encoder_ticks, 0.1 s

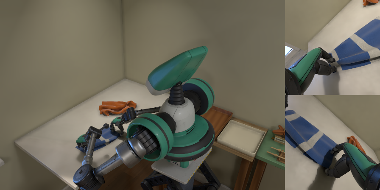R joints 41 34 -61 108 11 -77 65, 492 -74 16, 6 0 -100, 100 -3 6, 58, tips 15 10 124, 24 83 126, 6 83 125, -10 40 66, -22 39 60. L joints 46 48 -62 107 25 -65 57, 522 158 27, 4 0 -100, -100 5 -4, 3, tips 15 -37 126, 23 -54 126, 7 -56 126, -10 -43 56, -22 -41 51. Torso joints 275. Base. Camera -424 848 1072, 52 -68 -51, -79 -61 0
2509,2433,1350,3281,2170,1175,2784,58,15,10,124,24,83,126,6,83,125,-10,40,66,-22,39,60,2576,2591,1345,3268,2336,1314,2695,3,15,-37,126,23,-54,126,7,-56,126,-10,-43,56,-22,-41,51,275,0,0,2048

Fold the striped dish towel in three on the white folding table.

2507,2433,1348,3278,2165,1179,2787,48,15,16,124,24,78,126,6,78,125,-10,40,65,-21,39,59,2576,2591,1345,3267,2337,1314,2694,0,17,-60,117,21,-43,122,6,-47,121,-10,-44,55,-21,-41,51,275,0,0,2048
